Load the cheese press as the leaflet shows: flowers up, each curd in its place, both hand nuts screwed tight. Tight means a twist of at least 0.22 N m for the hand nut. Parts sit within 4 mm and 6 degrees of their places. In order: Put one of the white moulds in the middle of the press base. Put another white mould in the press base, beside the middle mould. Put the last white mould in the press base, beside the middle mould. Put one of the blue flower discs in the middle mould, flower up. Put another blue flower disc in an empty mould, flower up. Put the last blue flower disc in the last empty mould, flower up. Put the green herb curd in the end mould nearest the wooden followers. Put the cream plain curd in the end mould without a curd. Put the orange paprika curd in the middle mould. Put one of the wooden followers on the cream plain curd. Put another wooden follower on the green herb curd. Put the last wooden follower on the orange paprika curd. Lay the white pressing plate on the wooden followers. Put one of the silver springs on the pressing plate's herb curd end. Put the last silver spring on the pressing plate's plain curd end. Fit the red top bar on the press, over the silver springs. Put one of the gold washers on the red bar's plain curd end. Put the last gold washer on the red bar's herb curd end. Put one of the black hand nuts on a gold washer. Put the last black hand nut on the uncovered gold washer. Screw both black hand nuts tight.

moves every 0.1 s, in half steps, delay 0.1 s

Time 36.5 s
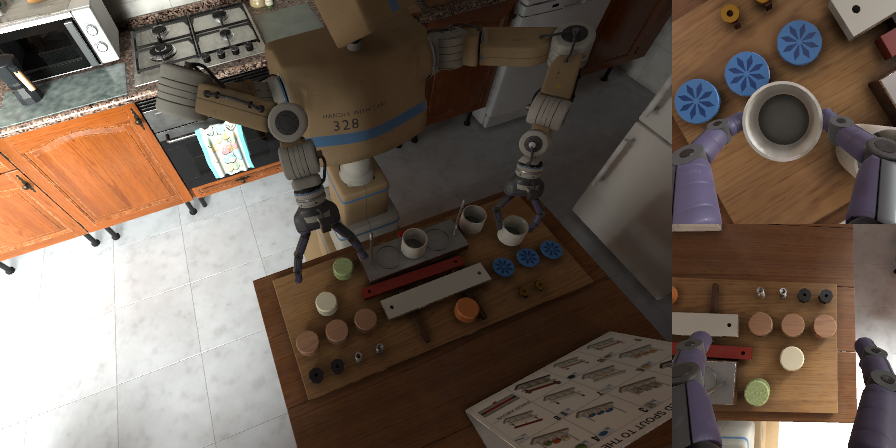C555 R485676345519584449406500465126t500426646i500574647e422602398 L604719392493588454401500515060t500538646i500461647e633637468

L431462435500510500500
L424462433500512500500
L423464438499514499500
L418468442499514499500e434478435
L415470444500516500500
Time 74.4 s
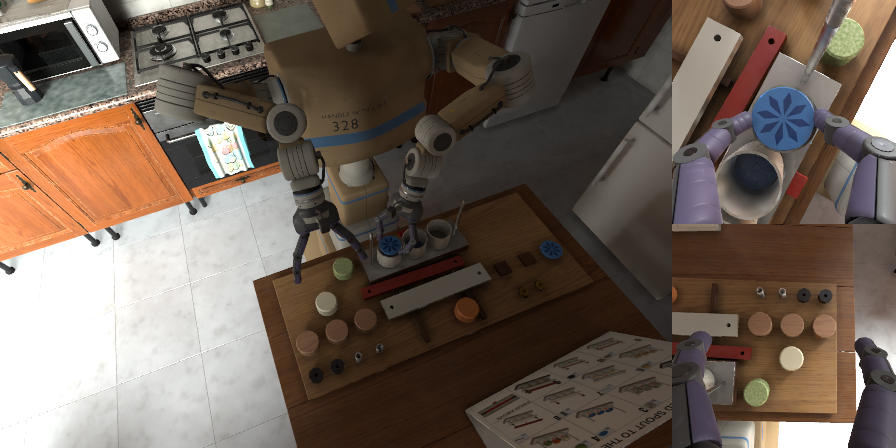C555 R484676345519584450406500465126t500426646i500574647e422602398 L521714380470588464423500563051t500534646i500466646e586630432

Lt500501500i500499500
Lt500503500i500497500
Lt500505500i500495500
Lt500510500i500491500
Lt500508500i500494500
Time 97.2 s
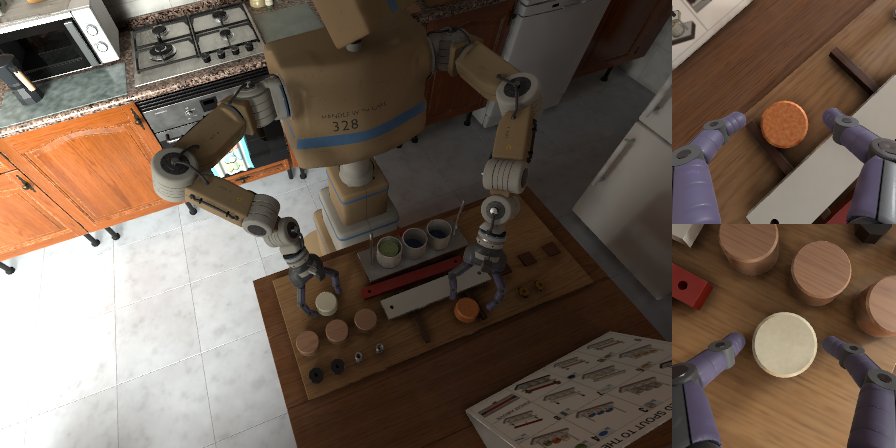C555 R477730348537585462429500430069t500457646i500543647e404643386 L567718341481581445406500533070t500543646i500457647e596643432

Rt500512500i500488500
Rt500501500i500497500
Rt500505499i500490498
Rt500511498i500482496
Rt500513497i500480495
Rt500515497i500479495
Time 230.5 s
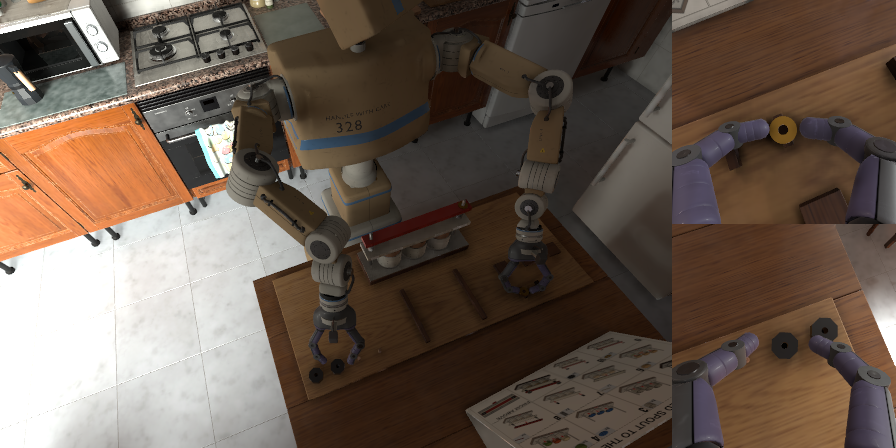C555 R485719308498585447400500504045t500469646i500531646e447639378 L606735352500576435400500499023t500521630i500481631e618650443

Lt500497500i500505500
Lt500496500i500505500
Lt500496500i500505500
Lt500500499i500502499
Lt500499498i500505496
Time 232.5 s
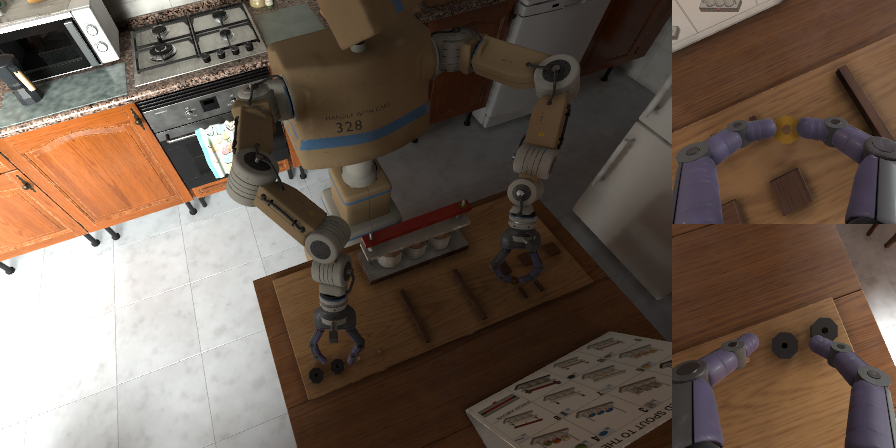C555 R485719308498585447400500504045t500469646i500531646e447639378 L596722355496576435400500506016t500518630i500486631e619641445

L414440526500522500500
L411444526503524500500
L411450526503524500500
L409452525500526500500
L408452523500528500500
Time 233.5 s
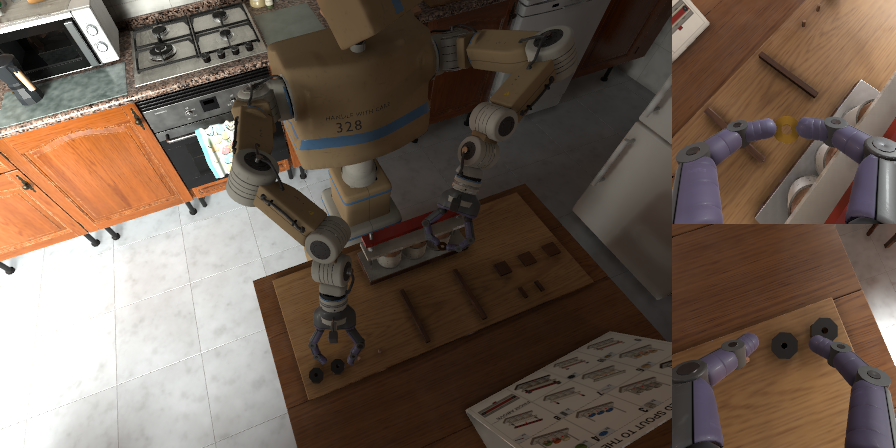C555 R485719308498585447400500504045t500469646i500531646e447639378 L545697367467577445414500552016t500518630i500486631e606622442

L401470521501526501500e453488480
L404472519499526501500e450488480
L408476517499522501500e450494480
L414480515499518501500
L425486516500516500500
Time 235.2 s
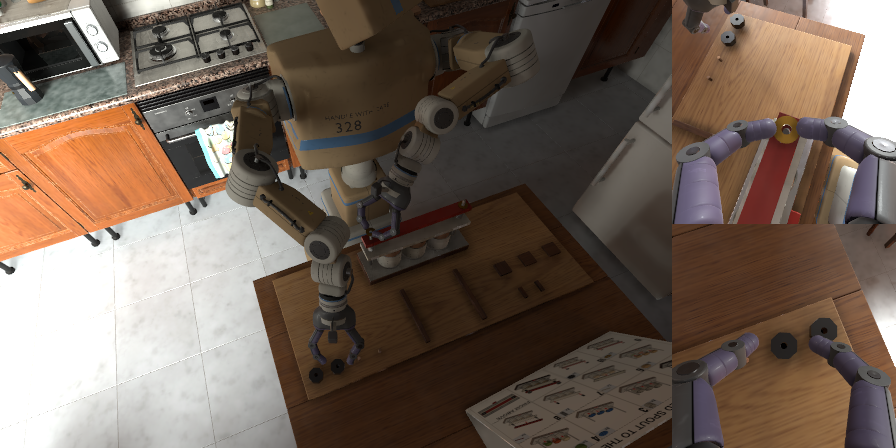C555 R485719308498585447400500504045t500469646i500531646e447639378 L507691373453576456432500573016t500518630i500486631e584619434

L501506504
L501506504
L501504504
L500502503
hold
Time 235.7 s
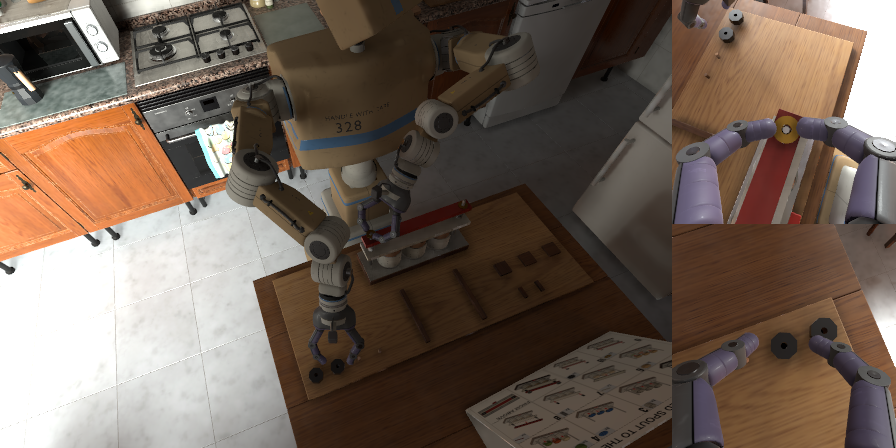C555 R485719308498585447400500504045t500469646i500531646e447639378 L507693373453576456432500574016t500518630i500486631e584620434

hold
hold
R500504506 L501502504
R500514506 L501508504
R498528504 L501514501
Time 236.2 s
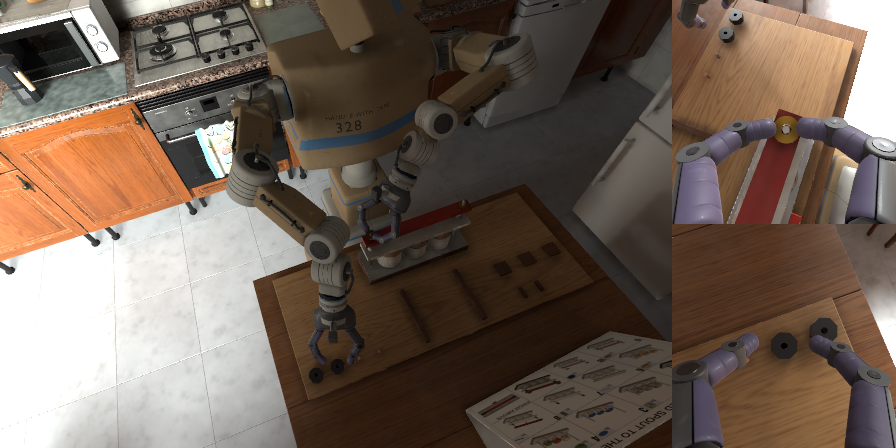C555 R485719308498585447400500504045t500469646i500531646e447639378 L507693373452576456432500574016t500518630i500486631e584621433

R500538503 L501514501
R501540504 L501510504
R500538506 L501506504
R501528504
R500518503 Lt500497499i500507496
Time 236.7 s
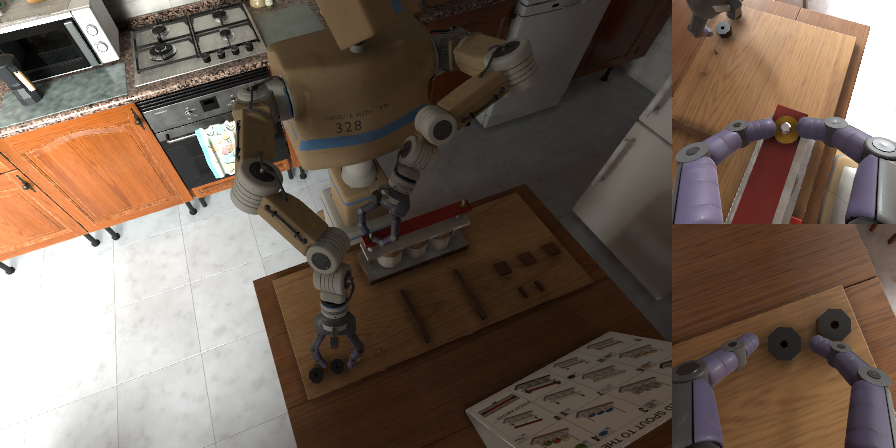C555 R485730308498585447400500504045t500469646i500531646e449646377 L507697373453576456432500573016t500518630i500486631e584623432

R500510503
R501506504
R501502504
hold
hold
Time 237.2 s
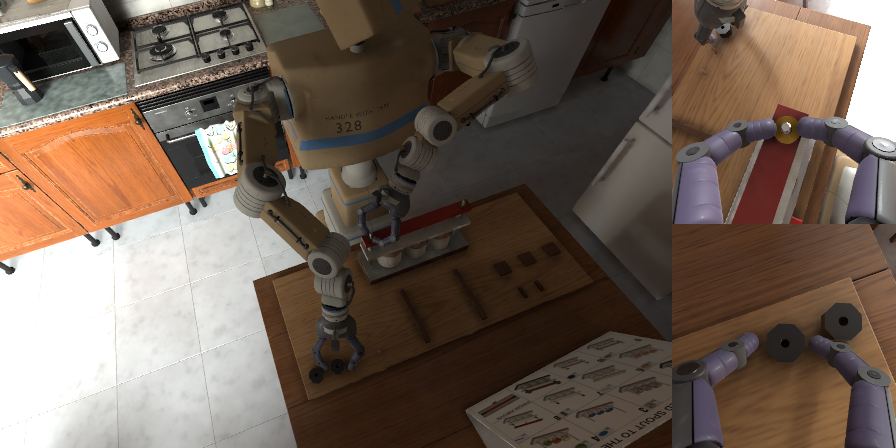C555 R485733308498585447400500504045t500469646i500531646e449648377 L507697373453576456432500573016t500519631i500486631e584623432

Rt500506500i500494500
Rt500512500i500488500
Rt500512500i500488500
Rt500502500i500497500
Rt500503498i500493497
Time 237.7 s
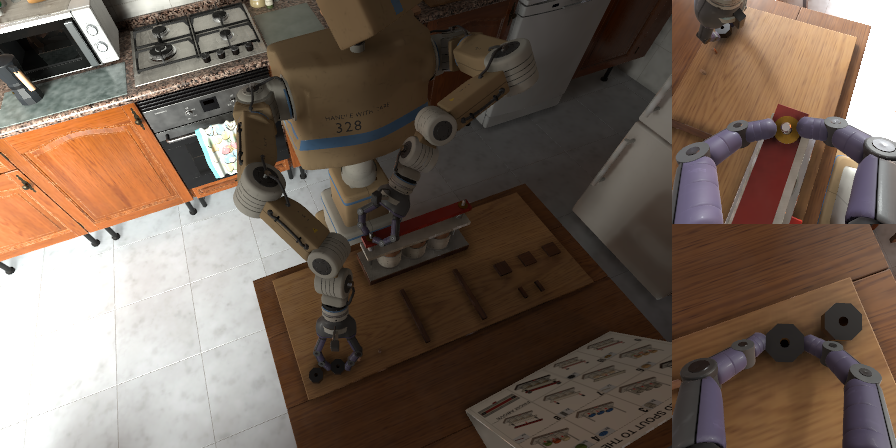C555 R485733308498585447400500504030t500477647i500524647e449648377 L507697373453576456432500573016t500519631i500486631e584623432

Rt500504498i500492497
Rt500507498i500491497
Ri500492498
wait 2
R498486504t500512496i500482494 Lt500498499i500503498
R500474506t500521492i500470487 Lt500499500i500501500
R502456511t500526489i500463482 Lt500502500i500498500
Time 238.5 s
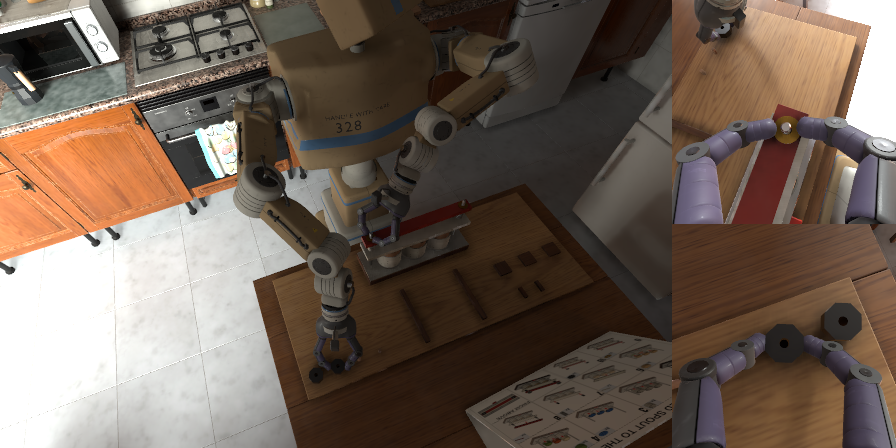C555 R485733308498585447400500504028t500477646i500523646e449648377 L507697373452576456432500574016t500519631i500486631e584623433

R503440521500498500500 Lt500505500i500496500
R506422537500494500500 L501490501t500510501i500488500
R510412553500492500500 L504480504t500506500i500490500
R513412566501492501500 L513472512500498500500t500502499
R518416575501492501500 L527468521500494500500
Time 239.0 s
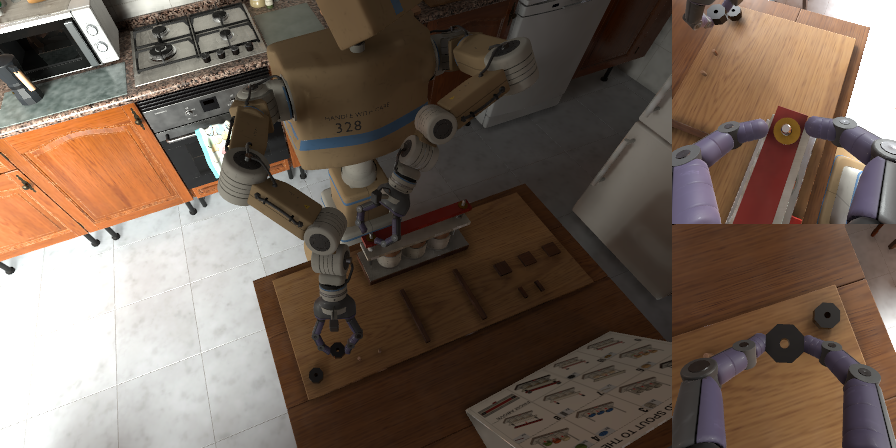C555 R486716315501585447400501500026t500479646i500522646e442636378 L507695374452576456432500574032t500526631i500477631e584622433

R522420582501490501500 L548466532500490500500
R526426586501488501500e496444520 L566466541500488500500
R527434591501490501500e508434527 L584472546500486500500
R531440595501490501500e519424536 L594478545500482500500
R533448600501490501500e525430540 L600486542501480499500
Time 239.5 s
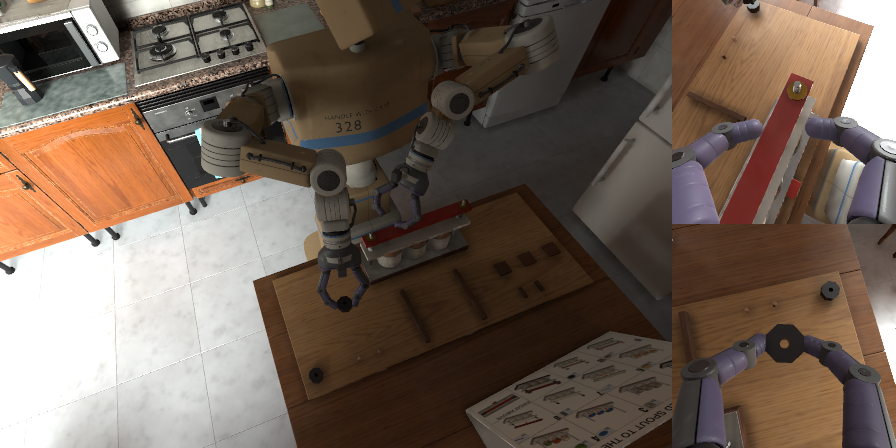C555 R492695338506584447401501490026t500479646i500522646e440616386 L523687382457576451425500566034t500526630i500475631e601614444

R534456601503490500500e529434544 L601490538501478499500
R535466600503492500500e537444545 L603496534501478499500
R538472597501492501500e544446549 L605498530501478499500
R535482587501494501500e544460544 L605502527501478499500
R531492574503496500500e538476530 L604502523500478500500
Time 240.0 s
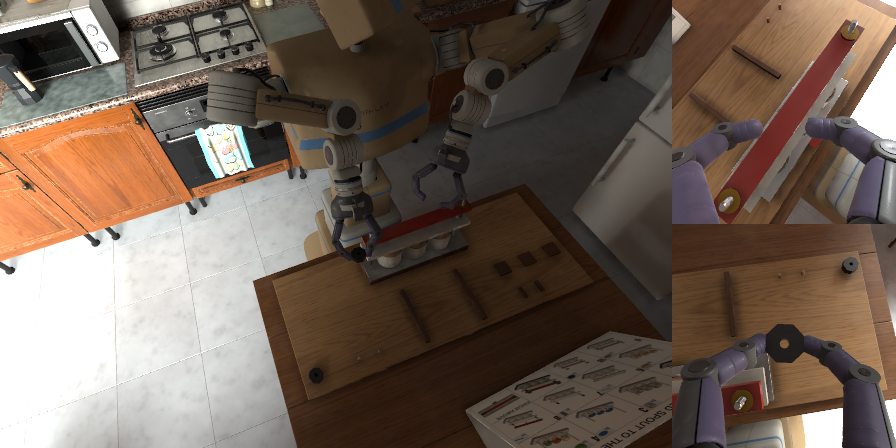C555 R501686361510584447402500482026t500479646i500522646e447603396 L548686390466576444414500552034t500526630i500475631e616613456

R525498561503496500500 L604506517500480500500
R517500546 L601508514501480499500e550524560
R511502530 L603512513501482499500e545526559
R506502519 L600514510501484499500
R501500510 L596516505501484499500
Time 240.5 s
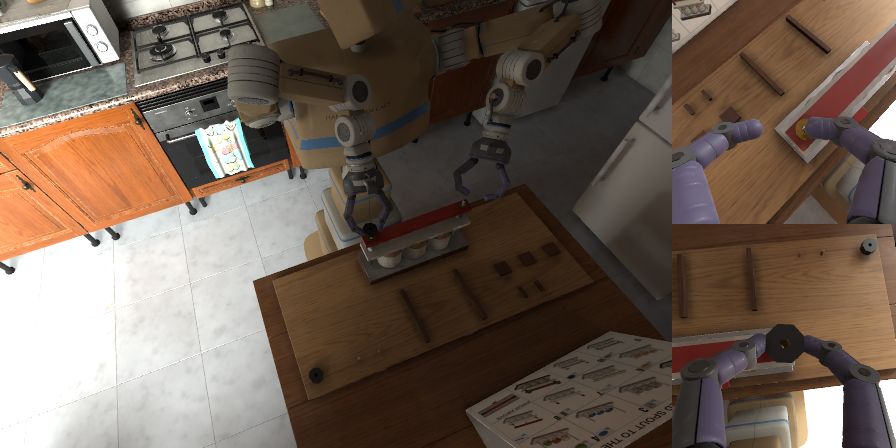C555 R507686375511585448402500479026t500479646i500522646e455598402 L576688395477576439407499535034t500526630i500475631e631618473

L589516504499486499500
L579514502499490499500
L567512500501492499500
L551512497501494499500
L538510498499496499500
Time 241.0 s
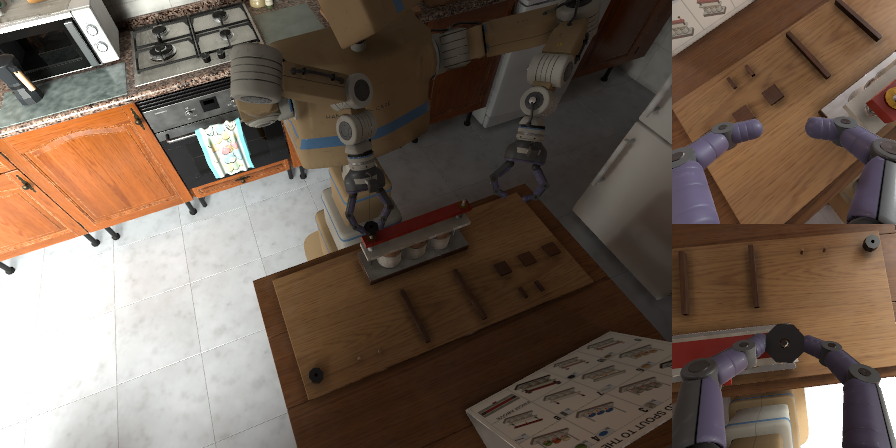C555 R508686376511585448402500479026t500479646i500522646e456598402 L601693395484576438403499525034t500526630i500475631e639629486

L524508500
L514504501500498500500
hold
hold
hold
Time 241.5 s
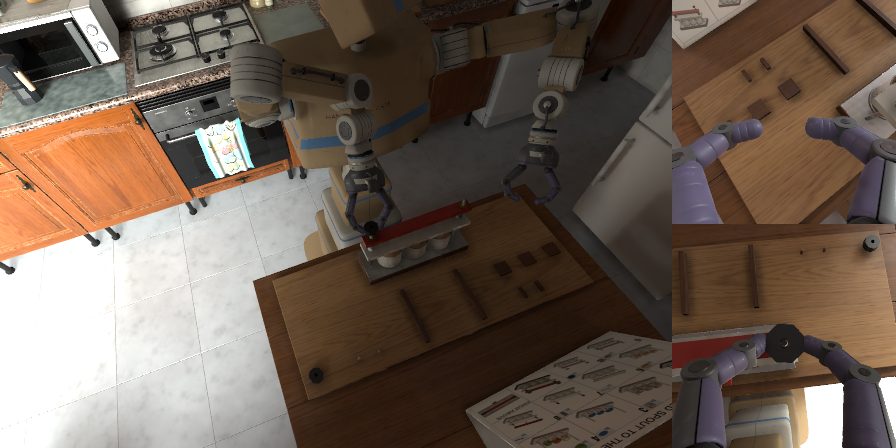C555 R508686376511585448402500479026t500479646i500522646e456598402 L606695395484576437403499523034t500526630i500475631e640631488

hold
hold
R496498501 L494496500
hold
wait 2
R497502500499498501500
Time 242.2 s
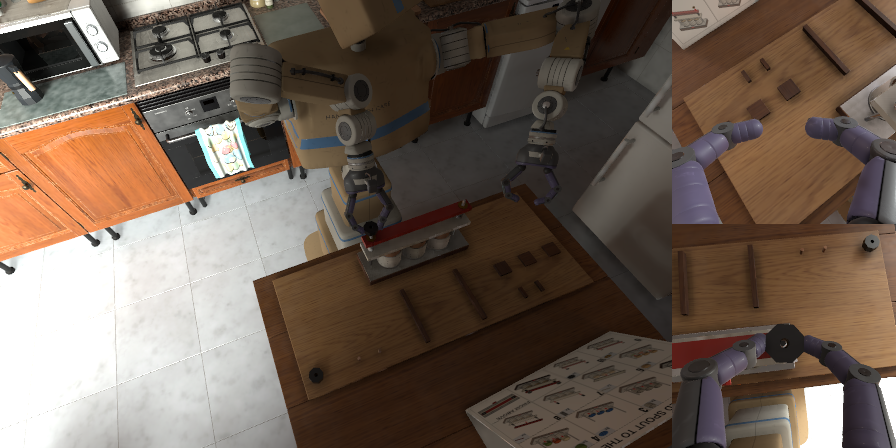C555 R508686376511585448402500479026t500479646i500522646e456598402 L606695394485576437403500523034t500526630i500475631e640630487

R497504500
R499506501
R497508503
R497508503
R496506501
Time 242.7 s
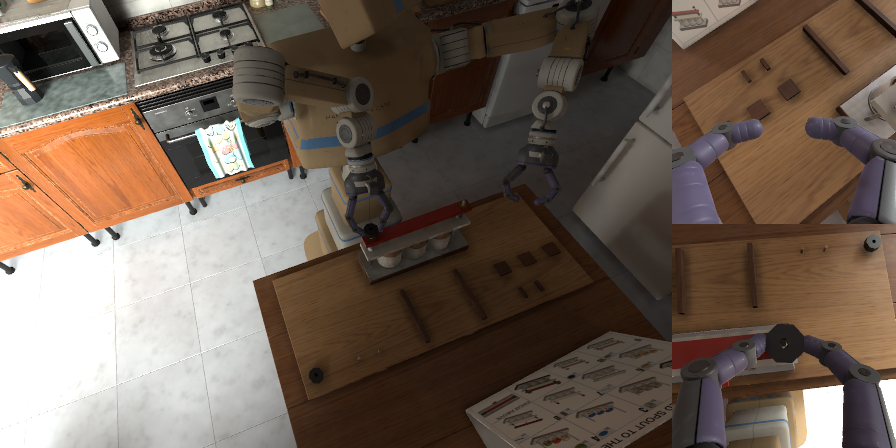C555 R508688376511585448402499478026t500479646i500522646e457599401 L606695394485576437403499523034t500526630i500475631e640630487

R496504501
hold
hold
hold
R496490501
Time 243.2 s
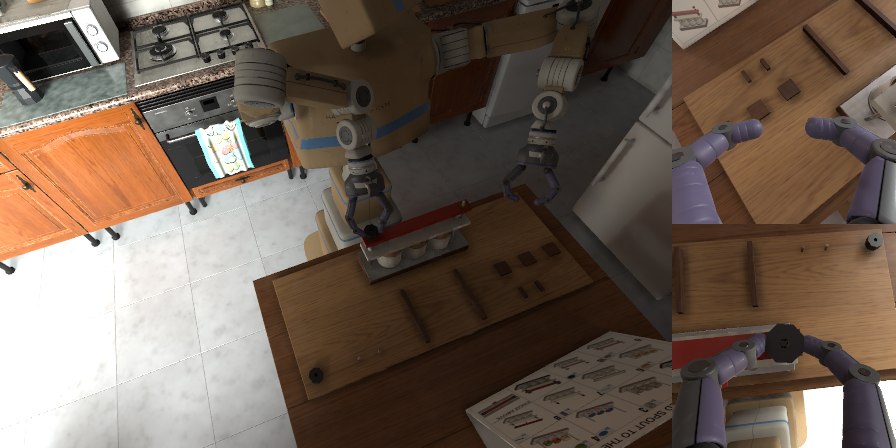C555 R508689376511585448402499478026t500479646i500522646e458600401 L606695395485576437403500523034t500526630i500475631e640630487

R496484501
R497484503
R499486501
R499490501
hold
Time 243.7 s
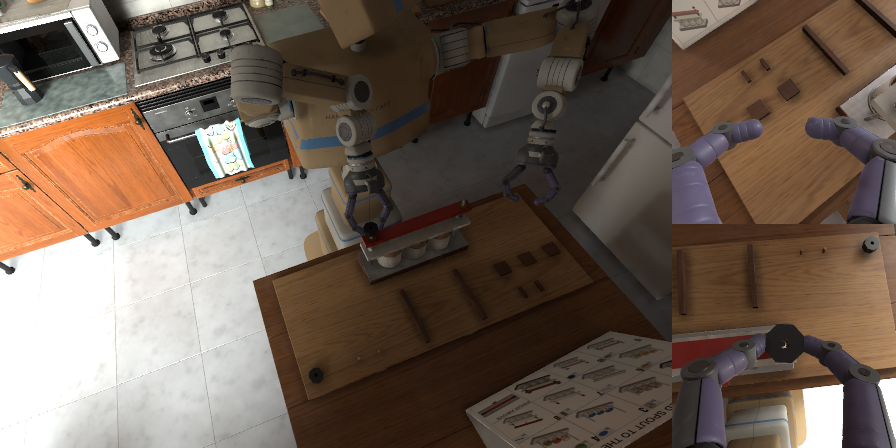C555 R508686376511585448402499478026t500479646i500522646e456598402 L606695395485576437403500523034t500526630i500475631e640630487

hold
hold
R497502503
R496506501
R497508500
R499506501
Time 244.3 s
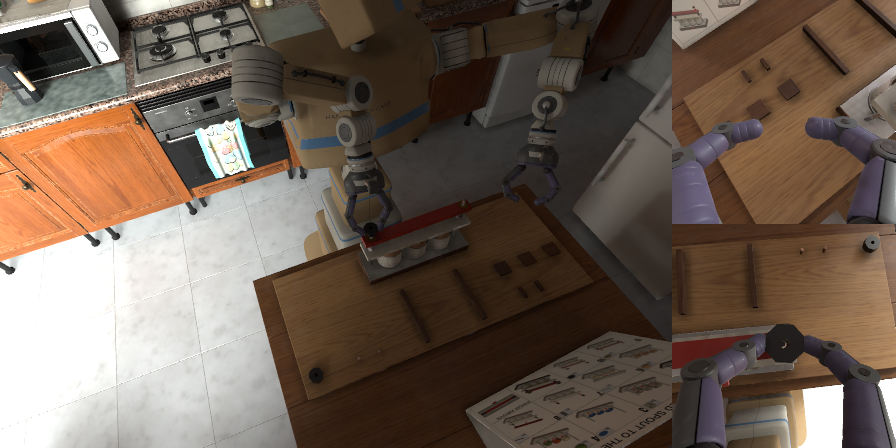C555 R508687376511585448402499478026t500479646i500522646e457599401 L606695395485576437403500523034t500526630i500475631e640630487

R499504501
R499500501
hold
R498498504
R497498505
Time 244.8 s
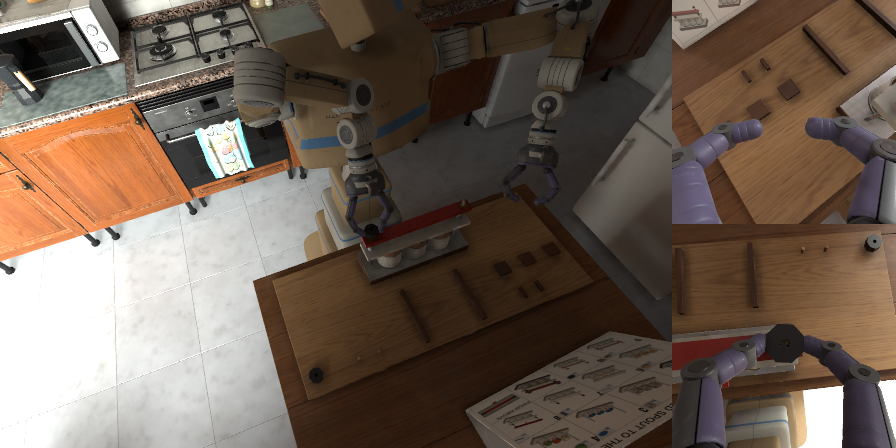C555 R508689376511585448402499478026t500479646i500522646e458600401 L606695395485576437403500523034t500526630i500475631e640630487

R494498505
hold
R493496501
R494496500
R494498500
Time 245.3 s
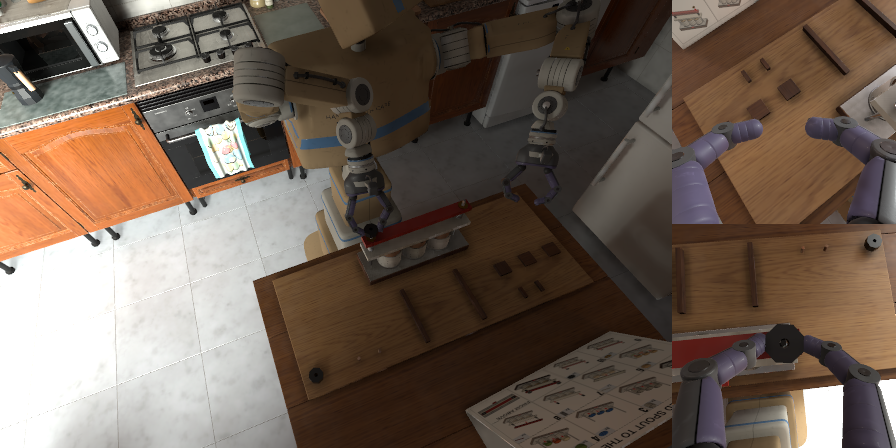C555 R508688376511585448402500478026t500478646i500522646e457599401 L606695395485576437403499523034t500526630i500475631e640630487

R496498498
hold
hold
R499500501
hold
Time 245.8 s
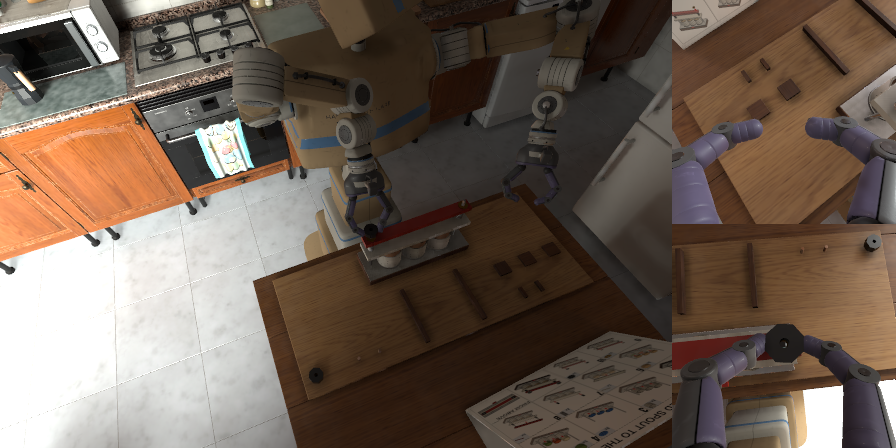C555 R508688375511585448402500478026t500479646i500522646e457600401 L606695395485576437403500523034t500526630i500475631e640630487

R497498503
R497500503
R497502503
hold
hold
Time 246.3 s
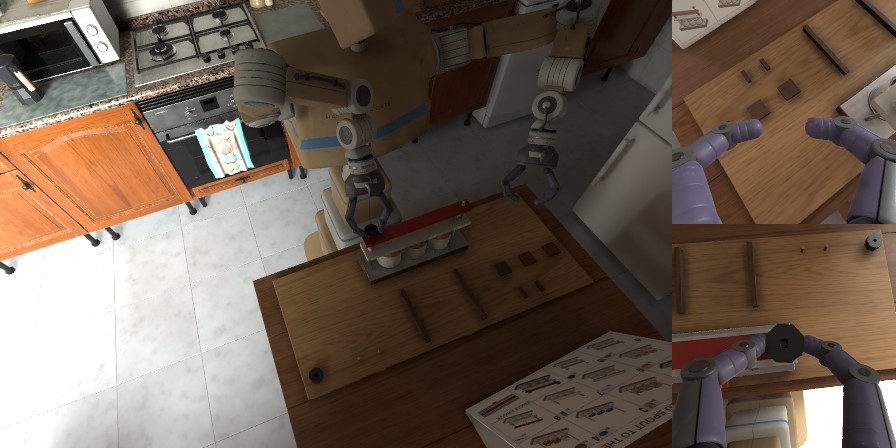C555 R508689376511585448402499478026t500479646i500522646e457600401 L606695394485576437403500523034t500526630i500475631e640630487

R496498501
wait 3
R496504501
R496510501
R496512501
R496508501
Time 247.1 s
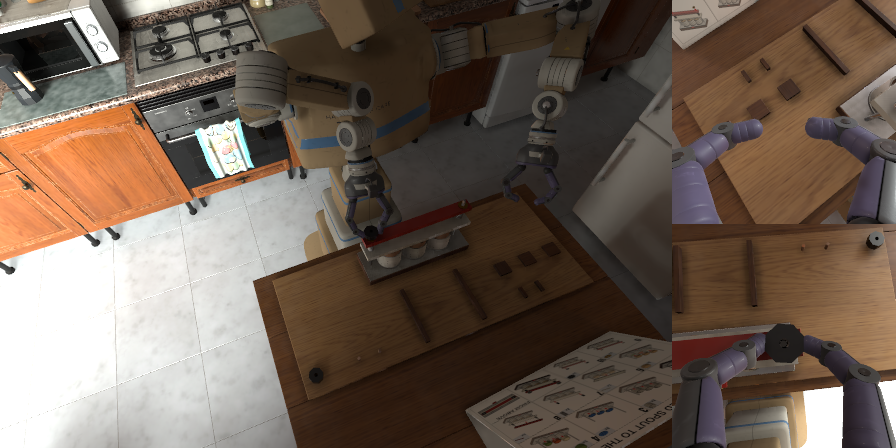C555 R508691376511585448402499478026t500478646i500522646e458601400 L606695395485576437403500523034t500526630i500475631e640630487

R497504503
R496500501
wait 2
Rt500513495i500480493
Rt500501500i500499500
Rt500498500i500502500
Rt500496500i500504500
Rt500493500i500508500
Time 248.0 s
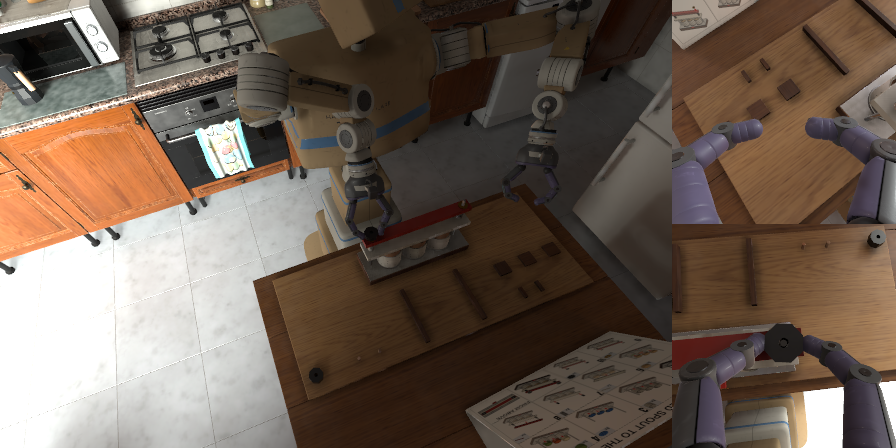C555 R508692376511585448402499478031t500476646i500523646e459601399 L606695395485576437403500523034t500526630i500475631e640630487

Rt500492500i500508500
Rt500495500i500505500
hold
R499492501
R497484503
